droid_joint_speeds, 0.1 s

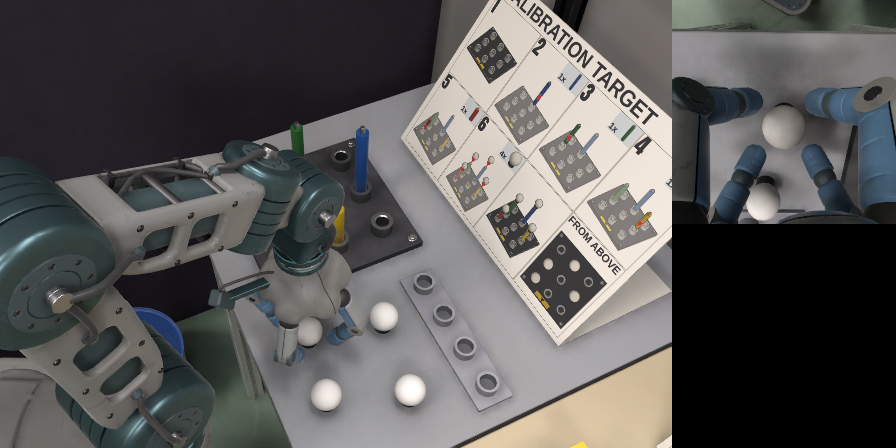R joints 91 -49 -12 142 0 50 -24, 224 -315 40, 0 0 -100, 95 -31 0, 54, tips 0 -37 157, 37 0 157, 0 36 158, -36 0 157. Torso joints 533. Base. Camera -207 -368 823, 60 2 -80, 3 -100 -1

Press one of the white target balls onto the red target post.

[0.13, -0.19, 0.12, -0.02, 0.00, -0.10, 0.07, 0.66, 0.000, 0.000, 0.000, 0.000, 0.000, 0.000, 0.000, 0.000, 0.000, 0.000, 0.000, 0.000, -0.003, 0.000, 0.000, 0.00]
